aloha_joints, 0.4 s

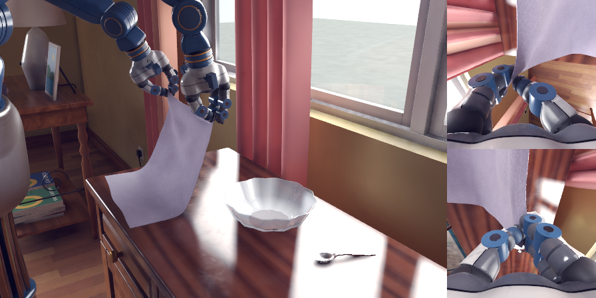R joints 80 17 10 111 -3 22 -25, 229 -617 221, 16 -16 -97, 68 -70 23, 0, tips 0 -4 114, 16 6 119, -17 9 119. L joints -51 82 22 58 -64 43 52, 414 -432 221, 34 -35 -87, -61 62 -49, 0, tips 0 -1 112, 17 -13 116, -15 -33 116. Torso joints 248. Camera -658 -856 483, 91 22 -35, 23 -97 0
[-0.889, 1.434, 0.389, 1.018, -1.118, 0.747, 0.906, 0.00, 0.000, -0.001, 0.112, 0.017, -0.013, 0.116, -0.015, -0.033, 0.116, 1.398, 0.289, 0.167, 1.931, -0.053, 0.377, -0.436, 0.00, 0.000, -0.004, 0.114, 0.016, 0.006, 0.119, -0.017, 0.009, 0.119, 0.248]

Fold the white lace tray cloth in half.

[-0.902, 1.543, 0.292, 1.021, -1.168, 0.610, 1.001, 0.00, 0.000, -0.003, 0.111, 0.015, -0.009, 0.114, -0.015, -0.033, 0.116, 1.420, 0.467, 0.185, 1.944, -0.142, 0.171, -0.391, 0.00, 0.000, 0.000, 0.111, 0.015, 0.002, 0.116, -0.015, 0.004, 0.115, 0.248]
